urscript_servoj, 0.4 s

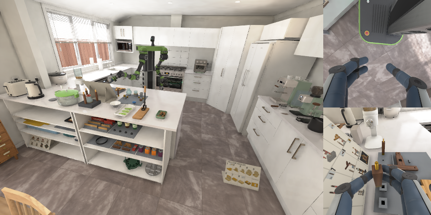R joints 64 32 83 -29 -57 144, 244 -899 1106, -59 -56 -58, -69 72 0, 13, tips 0 -15 144, 12 16 146, -12 16 147. L joints -4 -51 116 3 -105 4, 36 218 762, 0 0 -100, -100 0 0, 40, tips 0 29 145, 12 -28 146, -12 -28 146. Torso joints 688. Base. Camera 2284 -1410 1675, -72 54 -44, 58 82 4
servoj([1.1126, 0.5518, 1.4413, -0.4999, -0.9888, 2.5081]) # right
rq_move(228) # right
set_thumb([0.000, -0.015, 0.144]) # right
set_index([0.012, 0.016, 0.146]) # right
set_middle([-0.012, 0.016, 0.147]) # right
servoj([-0.0784, -0.8868, 2.0203, 0.0514, -1.8309, 0.0772]) # left
rq_move(175) # left
set_thumb([0.000, 0.029, 0.145]) # left
set_index([0.012, -0.028, 0.146]) # left
set_middle([-0.012, -0.028, 0.146]) # left
set_torso([0.688])
set_base([0.000, 0.000, 0.0000])

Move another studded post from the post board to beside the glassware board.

servoj([0.9304, 0.5351, 1.5197, -0.4765, -1.0563, 2.4760]) # right
rq_move(255) # right
set_thumb([0.000, 0.011, 0.131]) # right
set_index([0.012, -0.009, 0.134]) # right
set_middle([-0.012, -0.010, 0.134]) # right
servoj([-0.0797, -0.8871, 2.0204, 0.0524, -1.8305, 0.0784]) # left
rq_move(174) # left
set_index([0.012, -0.027, 0.147]) # left
set_middle([-0.012, -0.027, 0.147]) # left
